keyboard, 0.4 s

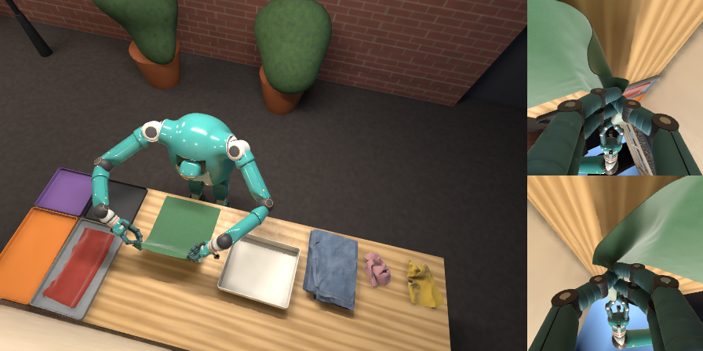R -566 1494 421, 63 65 -43, 21 40 89, 0, tips 0 -6 145, 12 6 145, -12 4 146. L -287 1494 354, -75 65 -12, -21 -40 -89, 0, tips 0 6 145, 12 -1 145, -12 -4 147. Base. Camera 2483, 5 87 48, 100 -5 0

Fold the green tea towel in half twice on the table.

R> d5 s1 L> a5 w2
